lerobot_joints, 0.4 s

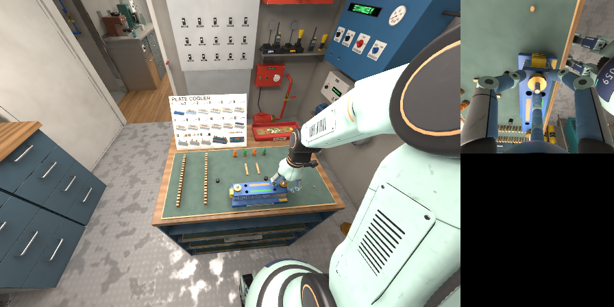R joints 7 13 129 1 34 -164, 360 -48 109, 0 0 -100, -91 41 0, 43, tips 0 -30 146, 26 15 147, -26 15 147. Torso joints 321. Base. Head -5 49. Camera 46 204 680, 66 -5 -75, -8 -100 0
{"j1.pos": 7.5, "j2.pos": 13.0, "j3.pos": 129.2, "j4.pos": 0.8, "j5.pos": 33.8, "j6.pos": -164.0, "grip.pos": 30, "thumb_x.pos": 0.0, "thumb_y.pos": -29.6, "thumb_z.pos": 146.5, "index_x.pos": 26.0, "index_y.pos": 14.6, "index_z.pos": 147.0, "middle_x.pos": -25.6, "middle_y.pos": 14.8, "middle_z.pos": 146.8, "t1.pos": 320.6, "forward.pos": 0.0, "left.pos": 0.0, "turn_left.pos": 0.0, "pan.pos": -4.6, "tilt.pos": 48.6}

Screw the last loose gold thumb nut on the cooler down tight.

{"j1.pos": 7.5, "j2.pos": 12.9, "j3.pos": 129.2, "j4.pos": 0.8, "j5.pos": 33.8, "j6.pos": -163.9, "grip.pos": 10, "thumb_x.pos": 0.0, "thumb_y.pos": -20.5, "thumb_z.pos": 146.5, "index_x.pos": 16.8, "index_y.pos": 9.4, "index_z.pos": 147.1, "middle_x.pos": -17.0, "middle_y.pos": 9.6, "middle_z.pos": 146.8, "t1.pos": 320.6, "forward.pos": 0.0, "left.pos": -0.1, "turn_left.pos": 0.0, "pan.pos": -4.6, "tilt.pos": 48.6}
